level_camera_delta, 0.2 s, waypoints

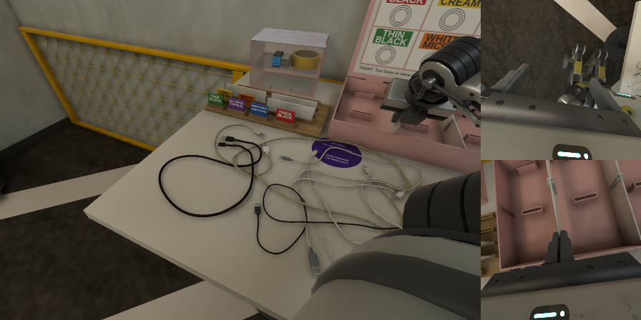R 367 282 460, 28 77 58, 90 0 -43, 2. L -377 -50 -147, 0 100 0, 77 0 64, 110. Base. Head -40 42. Camera 362, 0 67 74, 100 0 0

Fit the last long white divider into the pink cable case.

R500503500500500500498 L500500500500500500500 B500500500
